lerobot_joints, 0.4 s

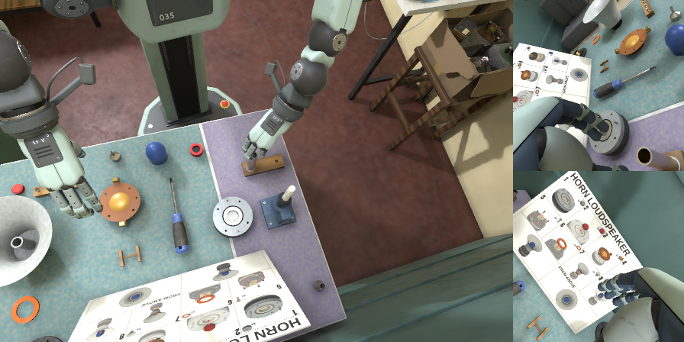R joints 165 -19 -38 115 -43 -18 3, 483 -264 313, 0 0 -100, 100 0 0, 81, tips 13 -10 103, 18 89 104, 3 89 105, -11 90 102. L joints 144 15 20 115 -9 -14 -57, 463 60 166, 0 -1 -100, -42 91 -1, 39, tips 13 -14 105, 20 -65 106, 6 -65 105, -9 -34 55. Torso joints 679. Base. Camera 713 -121 807, -28 22 -93, 38 92 10
{"right_j1.pos": 164.5, "right_j2.pos": -19.4, "right_j3.pos": -38.1, "right_j4.pos": 115.2, "right_j5.pos": -43.0, "right_j6.pos": -17.8, "right_j7.pos": 3.2, "right_grip.pos": 100, "right_thumb_x.pos": 12.5, "right_thumb_y.pos": -10.3, "right_thumb_z.pos": 103.3, "right_index_x.pos": 17.8, "right_index_y.pos": 89.0, "right_index_z.pos": 104.3, "right_middle_x.pos": 3.3, "right_middle_y.pos": 89.5, "right_middle_z.pos": 105.3, "right_ring_x.pos": -10.6, "right_ring_y.pos": 89.9, "right_ring_z.pos": 102.2, "left_j1.pos": 144.4, "left_j2.pos": 15.0, "left_j3.pos": 19.7, "left_j4.pos": 114.9, "left_j5.pos": -9.1, "left_j6.pos": -14.0, "left_j7.pos": -57.3, "left_grip.pos": 48, "left_thumb_x.pos": 12.9, "left_thumb_y.pos": -13.9, "left_thumb_z.pos": 104.9, "left_index_x.pos": 20.3, "left_index_y.pos": -65.1, "left_index_z.pos": 105.8, "left_middle_x.pos": 5.7, "left_middle_y.pos": -65.3, "left_middle_z.pos": 105.4, "left_ring_x.pos": -8.5, "left_ring_y.pos": -34.0, "left_ring_z.pos": 55.1, "t1.pos": 678.5, "forward.pos": 0.0, "left.pos": 0.0, "turn_left.pos": 0.0}

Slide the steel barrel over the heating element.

{"right_j1.pos": 164.5, "right_j2.pos": -19.4, "right_j3.pos": -38.1, "right_j4.pos": 115.3, "right_j5.pos": -43.0, "right_j6.pos": -17.8, "right_j7.pos": 3.1, "right_grip.pos": 100, "right_thumb_x.pos": 12.5, "right_thumb_y.pos": -10.2, "right_thumb_z.pos": 103.3, "right_index_x.pos": 17.8, "right_index_y.pos": 89.0, "right_index_z.pos": 104.3, "right_middle_x.pos": 3.3, "right_middle_y.pos": 89.5, "right_middle_z.pos": 105.3, "right_ring_x.pos": -10.6, "right_ring_y.pos": 89.9, "right_ring_z.pos": 102.2, "left_j1.pos": 139.9, "left_j2.pos": 13.9, "left_j3.pos": 19.2, "left_j4.pos": 116.0, "left_j5.pos": -10.0, "left_j6.pos": -8.7, "left_j7.pos": -59.4, "left_grip.pos": 48, "left_thumb_x.pos": 12.9, "left_thumb_y.pos": -13.7, "left_thumb_z.pos": 104.9, "left_index_x.pos": 20.3, "left_index_y.pos": -65.3, "left_index_z.pos": 105.8, "left_middle_x.pos": 5.7, "left_middle_y.pos": -65.4, "left_middle_z.pos": 105.4, "left_ring_x.pos": -8.6, "left_ring_y.pos": -33.8, "left_ring_z.pos": 54.9, "t1.pos": 678.5, "forward.pos": -0.2, "left.pos": 0.0, "turn_left.pos": 0.0}
